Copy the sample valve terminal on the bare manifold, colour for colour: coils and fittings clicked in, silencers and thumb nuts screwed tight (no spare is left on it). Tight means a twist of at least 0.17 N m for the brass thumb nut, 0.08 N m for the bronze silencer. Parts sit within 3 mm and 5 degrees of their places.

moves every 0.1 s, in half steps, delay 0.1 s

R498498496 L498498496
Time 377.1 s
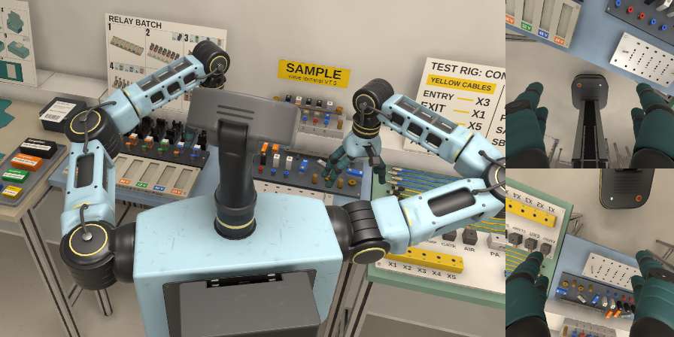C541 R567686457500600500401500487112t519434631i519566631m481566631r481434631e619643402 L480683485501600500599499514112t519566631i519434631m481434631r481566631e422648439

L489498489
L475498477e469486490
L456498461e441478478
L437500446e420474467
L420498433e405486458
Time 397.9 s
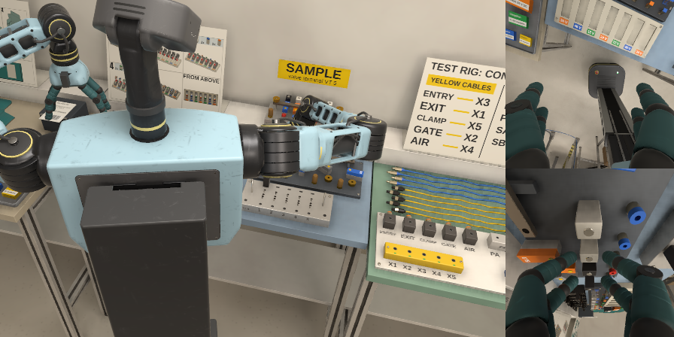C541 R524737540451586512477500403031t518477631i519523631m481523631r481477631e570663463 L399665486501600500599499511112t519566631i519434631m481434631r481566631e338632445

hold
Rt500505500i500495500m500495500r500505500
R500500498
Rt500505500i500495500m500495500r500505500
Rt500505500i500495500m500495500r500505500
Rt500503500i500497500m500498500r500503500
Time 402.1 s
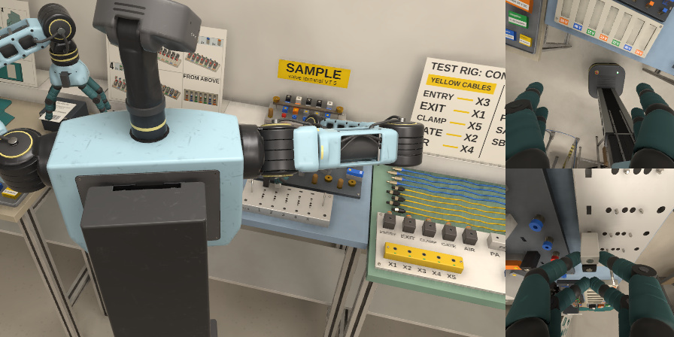C541 R523732509451586512477500403016t518484630i519516631m481505627r481494627e582649442 L399665486501600500599499511112t519566631i519434631m481434631r481566631e338632445

hold
R500506496
R500512496
R500516498
R498514498
R498512498
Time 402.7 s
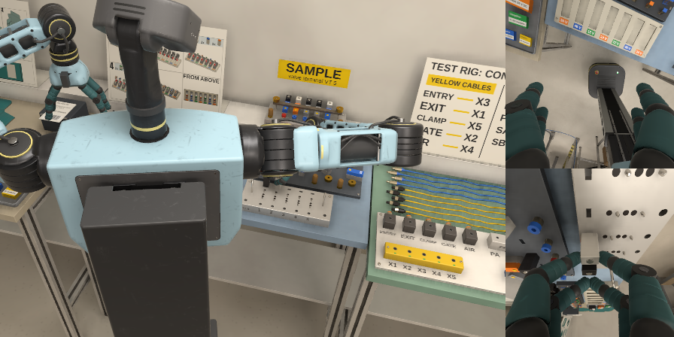C541 R523733509451586512477500403016t518484630i519516631m481505627r481494627e582650442 L399665486501600500599499511112t519566631i519434631m481434631r481566631e338632445

hold
hold
Rt500515495i500477490m500488494r500512494
R498506496t500515494i500476489m500488493
R498500496r500512493
R498496496
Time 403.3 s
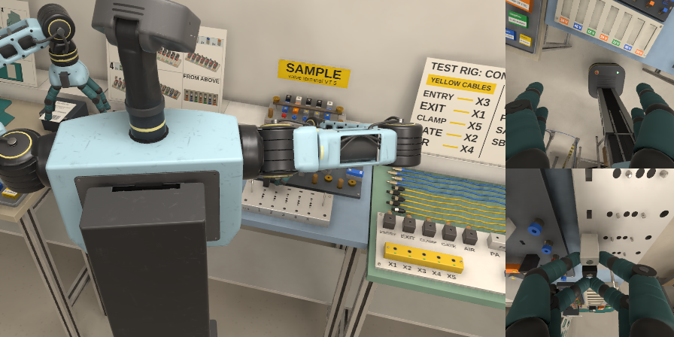C541 R523734509452587512477501403016t518484630i519516631m481505627r481494627e582650442 L398666486501600500599499511112t519566631i519434631m481434631r481566631e338632445

R498492498
hold
hold
hold
hold
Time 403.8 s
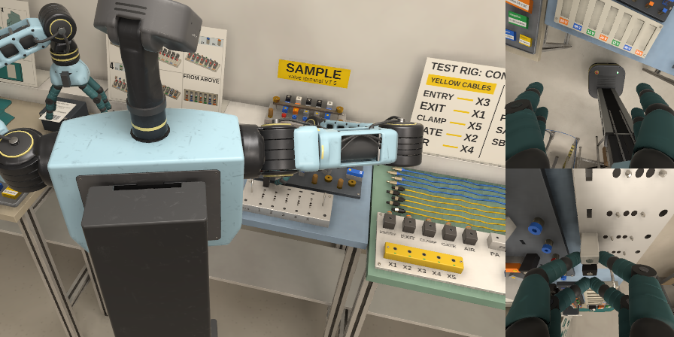C541 R523733509451586512477500403016t518484630i519516631m481505627r481494627e582650442 L399665486501600500599499511112t519566631i519434631m481434631r481566631e338632445

R496496496t500508497i500487495m500494497r500506497
R496498496t499500500i500501500m500501500r500500501
Rt500498500i500502500m500502500r500498500
R498498498t500496500i500504500m500504500r500496500
R498492498t500496500i500504500m500504500r500496500
R498482500i500503500m500503500
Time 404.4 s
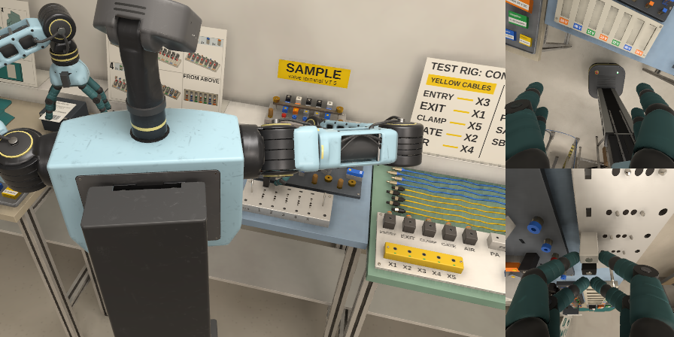C541 R523733509451586512477500403023t518480631i519519631m481508628r481491628e582650442 L399665486501600500599499511112t519566631i519434631m481434631r481566631e338632445

R498464502t500499500m500508502r500493502
R492452508m500509502r500491502
R472458536m500509502r500491502
R446474563i500501500m500506502r500493502
R427490589m500504501e463550588
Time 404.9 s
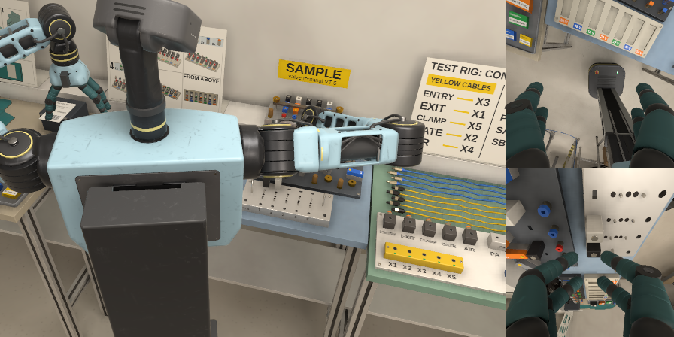C541 R520726513451586512477500403027t518478631i519521631m481518630r481482630e582649442 L399665486501600500599499511112t519566631i519434631m481434631r481566631e338632445

R418498599t500499500m500503501r500497501e452552597
R416500601e440544602
R416500599
R417500593
R423506585
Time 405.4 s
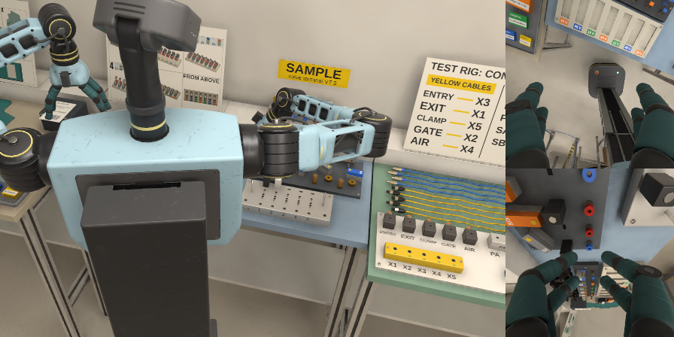C541 R503726534451586511477499403029t518477631i519522631m481522631r481478631e571659462 L399665486501600500599499511112t519566631i519434631m481434631r481566631e338632445

R438524566
R459538547
R479540523
R492532508
R498520500
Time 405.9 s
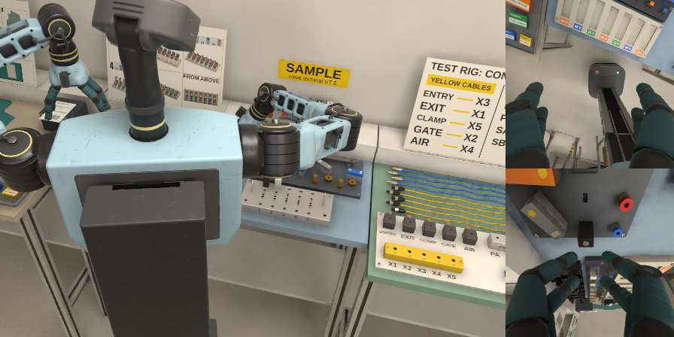C541 R493731546451586511477499403029t518477631i519522631m481522631r481478631e558665475 L398666486501600500599499511112t519566631i519434631m481434631r481566631e338632445

hold
hold
hold
hold
R502506498
R504514498
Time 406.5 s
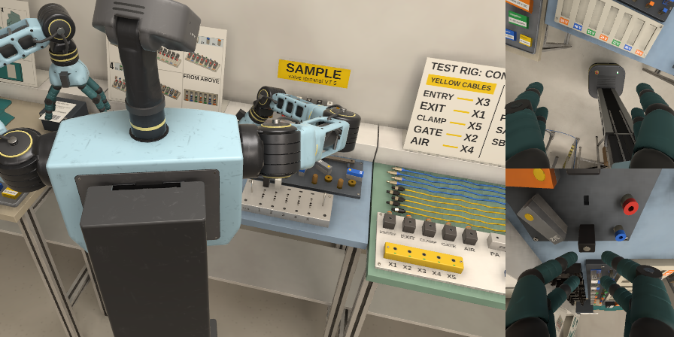C541 R493733546451586512477500403029t518477631i519522631m481522631r481478631e557666475 L398666486501600500599499511112t519566631i519434631m481434631r481566631e338632445

R502518498
R500518498
R500514498
R500510500t500503500i500497500m500498500r500502500
R502504500t500505499i500491498m500492498r500509498
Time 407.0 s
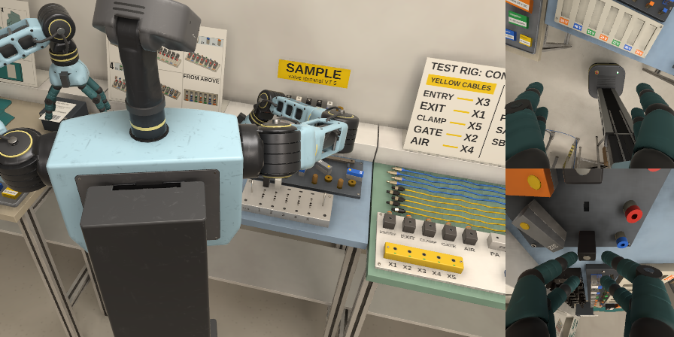C541 R493737546451586512477500403029t518477631i519522631m481522631r481478631e556668475 L398665486501600500599499511112t519566631i519434631m481434631r481566631e338632445

R502502502t500502500i500498500m500498500r500502500
Rt500506498i500490497m500490497r500510497
Rt500500501i500502501m500502501r500498501
Ri500503501r500497501
Rt500497501i500502501m500499502r500500502
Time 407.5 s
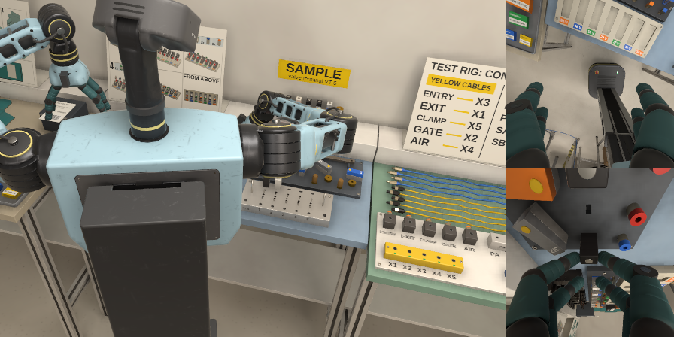C541 R493738547451586512477500403019t518482630i519517630m481515629r481485630e556668475 L398665486501600500599499511112t519566631i519434631m481434631r481566631e338632445

Rt500509497i500485495m500486495r500514495
Rt500519492i500470486m500471486r500529486
Rt500527487i500462476m500465477r500536476
Rt500524488i500465478m500475483r500526482
Ri500465479m500476485r500524484
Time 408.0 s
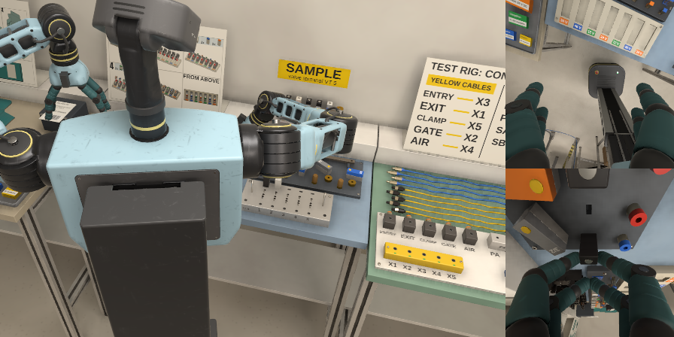C541 R493738547451586512477500403016t518483630i519515630m481505627r481495627e556668475 L398665486501600500599499511112t519566631i519434631m481434631r481566631e338632445

Rt501522490i500466480m500478486r500523485
Ri500467480r500522486
Rt500521490i500467481m500479486
Rt500521491i500468482m500479487r500521487
hold
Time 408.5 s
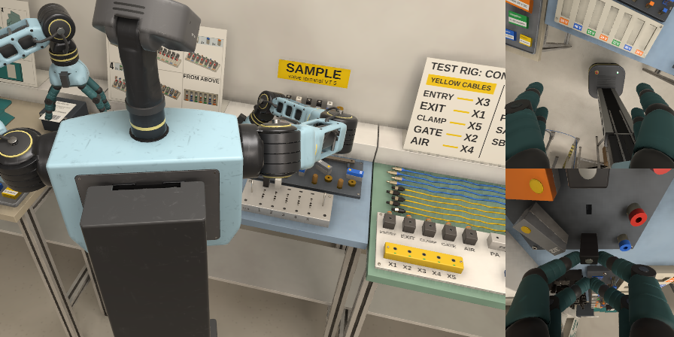C541 R493738547451586512477500403016t519484630i519515630m481505627r481495627e556668475 L398665486501600500599499511112t519566631i519434631m481434631r481566631e338632445

R500490498
R500480498t500520491i500469482m500480488r500520487
R502462498i500469483m500481488r500520488
R504442496
R511422485
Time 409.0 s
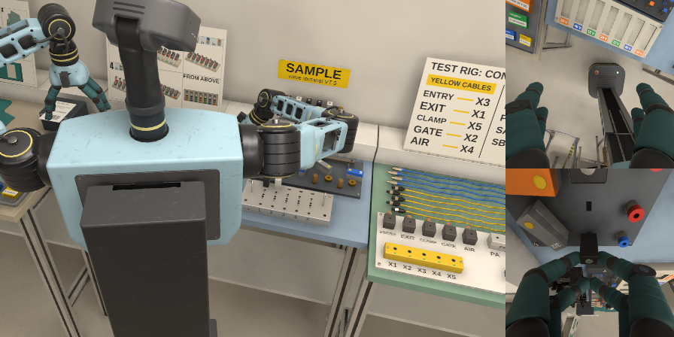C541 R493735547451586512477500403016t519483630i519515630m481505627r481495627e557667475 L398666486501600500599499511112t519566631i519434631m481434631r481566631e338632445

R522410473
R545416451500500500500
R564432430
R581458413
R589480407
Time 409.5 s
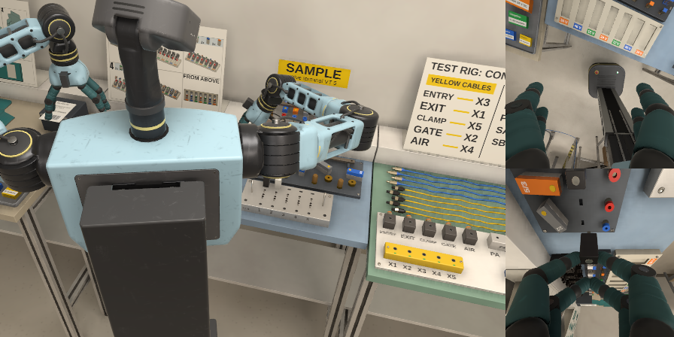C541 R500719540452587513476501403016t519483630i519515630m481505627r481495627e567659468 L398666486501600500599499511112t519566631i519434631m481434631r481566631e338632445

R592496402
R594502400t500519492i501470483m500482489r500519488
R596502398
R594506398
R583522411
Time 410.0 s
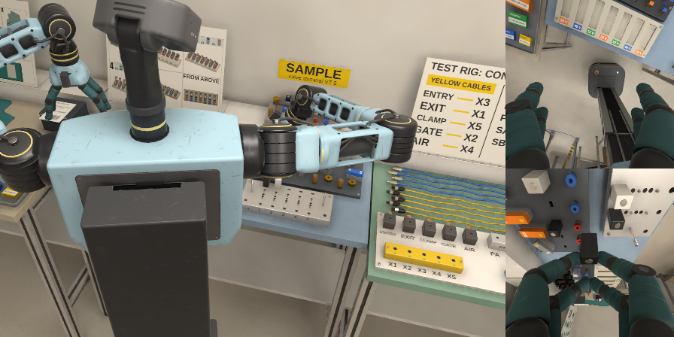C541 R520716520451586513476501403016t519483630i519515630m481505627r481495627e581649446 L399665486501600500599499511112t519566631i519434631m481434631r481566631e338632445

R566542430
R540558458
R517564479
R504552494
R500536498
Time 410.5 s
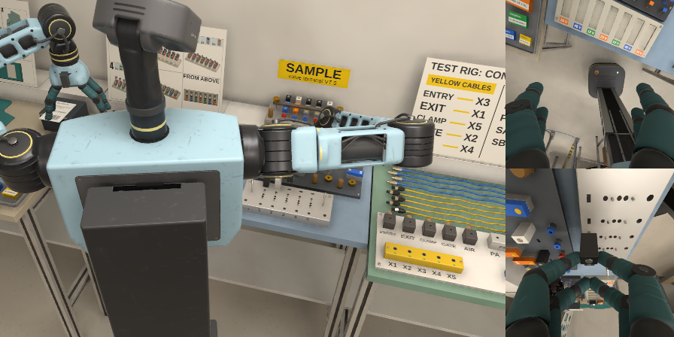C541 R532725506451586512476500403016t519483630i519515630m481505627r481495627e583643435 L399665486501600500599499511112t519566631i519434631m481434631r481566631e338632445

hold
R500506496
hold
hold
hold
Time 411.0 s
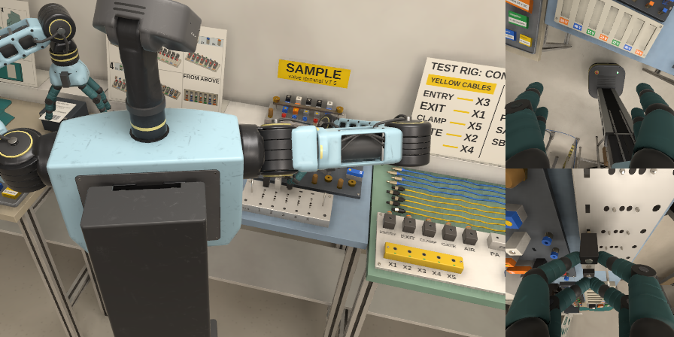C541 R532730506451586512476500403016t519483630i519515630m481505627r481495627e583645437 L399665486501600500599499511112t519566631i519434631m481434631r481566631e338632445

R500500500
R500502500
R498504500
R498506498
R498506498i501470483
R498506498i501470483
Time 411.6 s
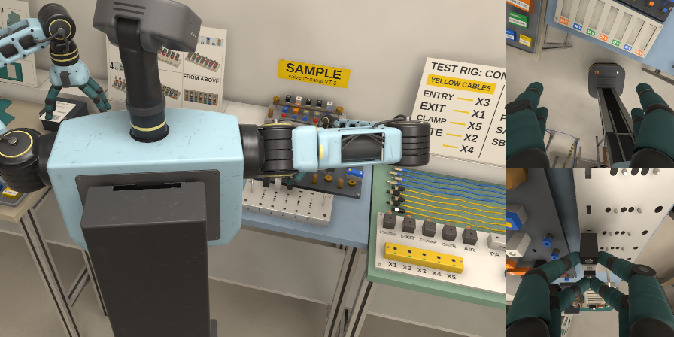C541 R532731507451586512476500403016t519483630i519515630m481505627r481495627e583645437 L399665486501600500599499511112t519566631i519434631m481434631r481566631e338632445

R498504498i501470483
Ri501470483
Ri501470483
Ri501470483
Ri502470483
R500500498i502470483
R500504498i502470483
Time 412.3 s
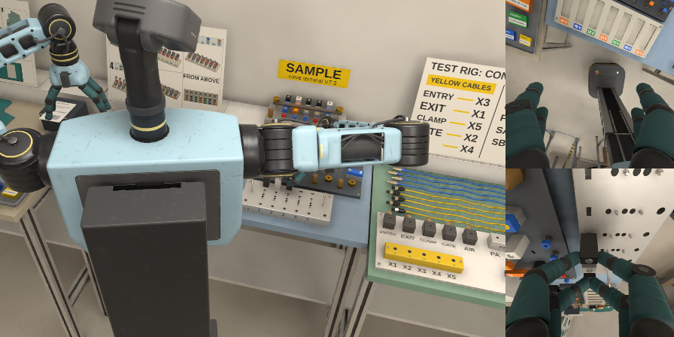C541 R532732507451586512476500403016t519483630i519515630m481505627r481495627e583646438 L399665486501600500599499511112t519566631i519434631m481434631r481566631e338632445

R500510498i502470483
R500514498i502470483
R500514498i502470483
R500512498i502469483
R500512500i502470483m500481489
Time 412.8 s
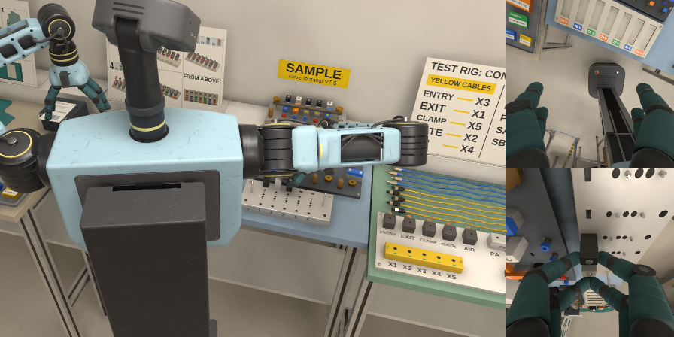C541 R532734507451586512476501403016t518483630i519515630m481505627r481495627e583647438 L398665486501600500599499511112t519566631i519434631m481434631r481566631e338632445

Ri502469483r500520488
R500510498i502469483
R500506498i502469483m500481488
R500502498i502469483
R500496498i502469483
R500494498i502469483
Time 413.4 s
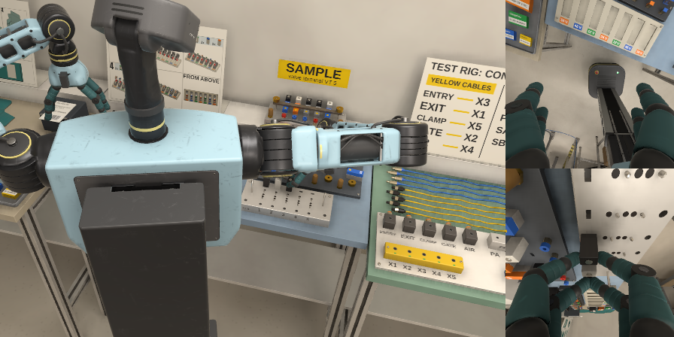C541 R532734507452587512476500403016t518483630i519515630m481505627r481495627e583647438 L398666486501600500599499511112t519566631i519434631m481434631r481566631e338632445

R500494498i502469482
Ri502470482r500519488
Ri502470483m500482489
Ri502470483
Ri502470483r500519489
Rt500514495i502476489m500486492r500514492
Rt500505499i501492497m500495498r500505498
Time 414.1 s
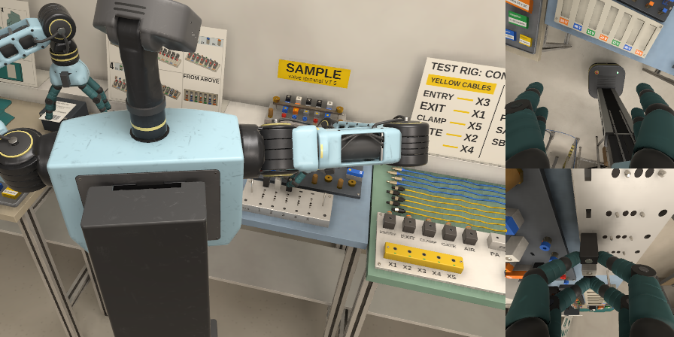C541 R532733507451586512476500403017t519483630i519516631m481505627r481494627e583646438 L399665486501600500599499511112t519566631i519434631m481434631r481566631e338632445

R500498498t500499500i500501500m500501500r500499500
Rt500497500i500503500m500503500r500497500
R498498498t500496500i500504500m500504500r500496500
R498492498
R498482498t500499500m500505501r500495501
R500466498i500502500m500509502r500491502
R498452502m500510502r500491502
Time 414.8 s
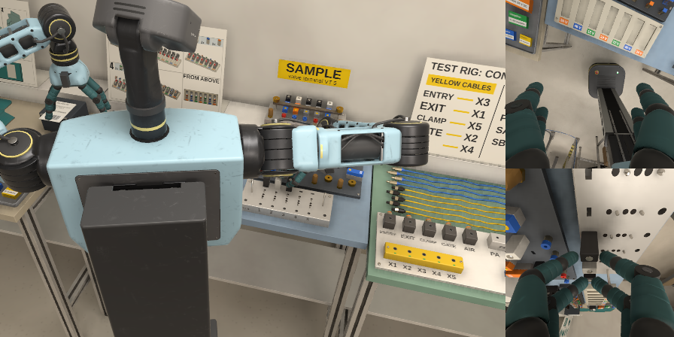C541 R532732507451586512476500403025t519479630i519520631m481510628r481490628e583646438 L399665486501600500599499511112t519566631i519434631m481434631r481566631e338632445

R487450523m500508502r500492502
R473456548t500499501i500501500m500506502r500494502
R456472575
R446486595i500501500
R438494608e462550598
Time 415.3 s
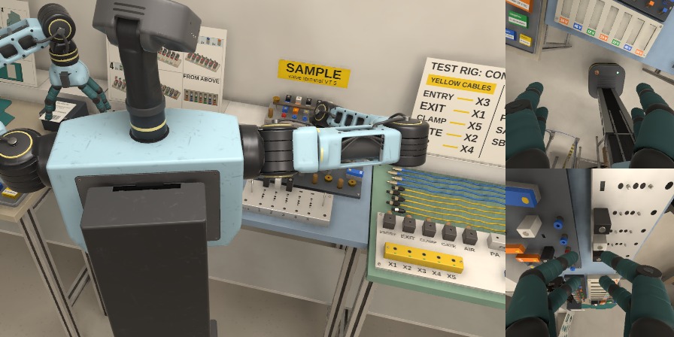C541 R529723514451586512477500403028t519478631i519522631m481521631r481479631e582647441 L399665486501600500599499511112t519566631i519434631m481434631r481566631e338632445

R436500610m500501500r500499500e452546601
R440510602
R447526587
R462540562502502498500
R476550537
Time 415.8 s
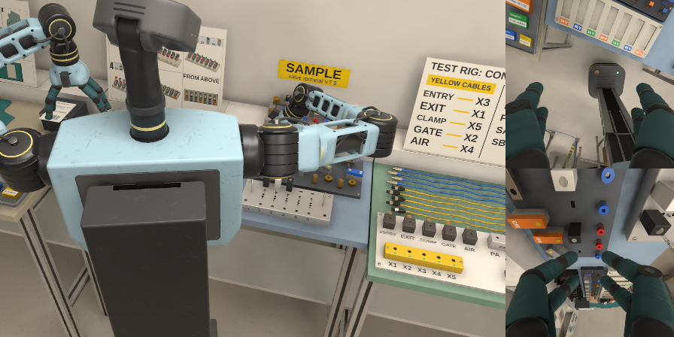C541 R516725536451586511477499403029t519478631i519522631m481522631r481478631e572658461 L399665486501600500599499511112t519566631i519434631m481434631r481566631e338632445

R491546517
R498536504
hold
R500508498
hold
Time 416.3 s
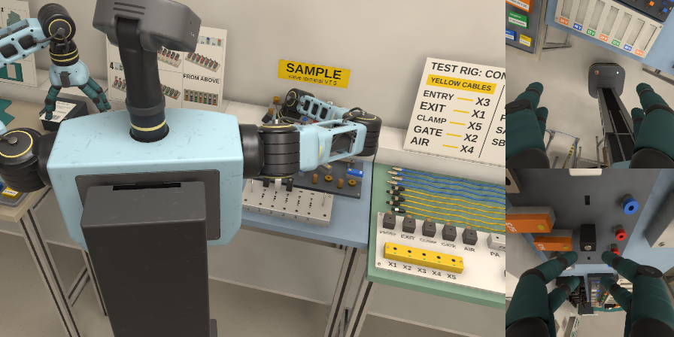C541 R513733542451587512476500403029t519478631i519522631m481522631r481478631e567662467 L399665486501600500599499511112t519566631i519434631m481434631r481566631e338632445

hold
hold
R500504496
R502510496
R502516496
R502516498
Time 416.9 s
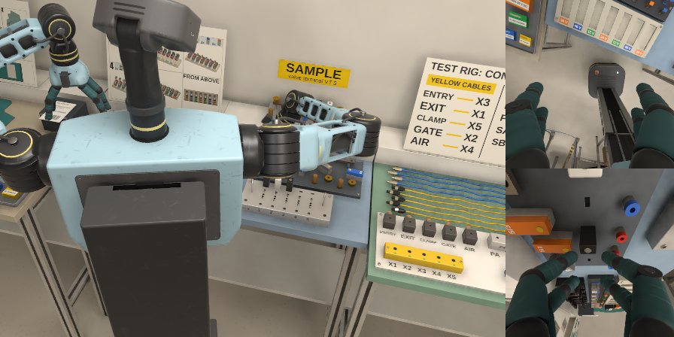C541 R513734542452587512476500403029t519478631i519522631m481522631r481478631e567663467 L399665486501600500599499511112t519566631i519434631m481434631r481566631e338632445

R502512498
R500508498t500501500r500501500
R500504500t500506498i500493498m500493498r500507498
R500500502t500503500i500497500m500497500r500503500
Rt500506498i500492498m500492498r500508498
